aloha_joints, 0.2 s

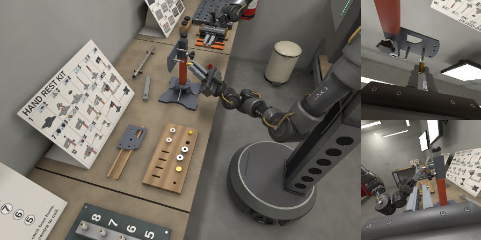R joints 60 32 -100 81 12 39 -118, 538 -11 225, 1 100 0, 100 -1 0, 10. L joints 13 10 -57 76 74 30 -147, 546 171 240, 76 8 64, 0 99 -12, 12. Torso joints 876. Base. Camera 364 856 771, 20 -61 -77, -95 -33 1
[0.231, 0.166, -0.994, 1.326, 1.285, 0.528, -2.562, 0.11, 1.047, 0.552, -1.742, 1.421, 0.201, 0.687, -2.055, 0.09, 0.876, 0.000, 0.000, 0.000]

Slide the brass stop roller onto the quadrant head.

[0.234, 0.170, -0.968, 1.346, 1.245, 0.524, -2.586, 0.08, 1.048, 0.553, -1.741, 1.423, 0.200, 0.686, -2.054, 0.09, 0.875, 0.000, 0.000, 0.000]
